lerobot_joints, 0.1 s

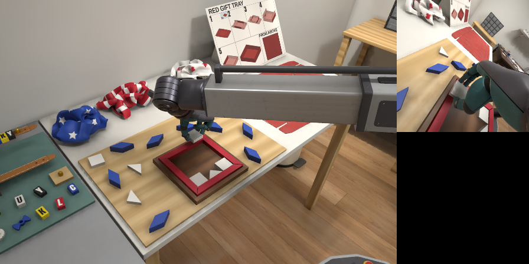R joints -45 80 296 -33 -99 121, 632 440 869, 1 -1 -100, 26 -97 1, 35, tips 15 21 122, 23 71 123, 6 71 122, -8 28 65, -17 31 57. Torso joints 701. Base. Camera -9 816 1492, 66 -40 -64, -49 -87 4
{"j1.pos": -45.4, "j2.pos": 80.1, "j3.pos": 295.9, "j4.pos": -32.6, "j5.pos": -99.5, "j6.pos": 120.9, "grip.pos": 38, "thumb_x.pos": 14.8, "thumb_y.pos": 20.6, "thumb_z.pos": 121.6, "index_x.pos": 23.5, "index_y.pos": 70.8, "index_z.pos": 122.6, "middle_x.pos": 5.8, "middle_y.pos": 70.8, "middle_z.pos": 122.5, "ring_x.pos": -7.6, "ring_y.pos": 28.1, "ring_z.pos": 64.7, "little_x.pos": -16.6, "little_y.pos": 30.7, "little_z.pos": 56.7, "t1.pos": 701.2, "forward.pos": 0.0, "left.pos": 0.0, "turn_left.pos": 0.0}

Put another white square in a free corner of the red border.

{"j1.pos": -48.9, "j2.pos": 79.8, "j3.pos": 308.4, "j4.pos": -29.9, "j5.pos": -102.6, "j6.pos": 126.6, "grip.pos": 22, "thumb_x.pos": 15.9, "thumb_y.pos": 32.0, "thumb_z.pos": 119.3, "index_x.pos": 22.7, "index_y.pos": 65.3, "index_z.pos": 121.8, "middle_x.pos": 6.5, "middle_y.pos": 63.7, "middle_z.pos": 120.5, "ring_x.pos": -7.9, "ring_y.pos": 28.5, "ring_z.pos": 64.4, "little_x.pos": -15.9, "little_y.pos": 30.9, "little_z.pos": 57.1, "t1.pos": 701.2, "forward.pos": 0.0, "left.pos": 0.0, "turn_left.pos": 0.0}
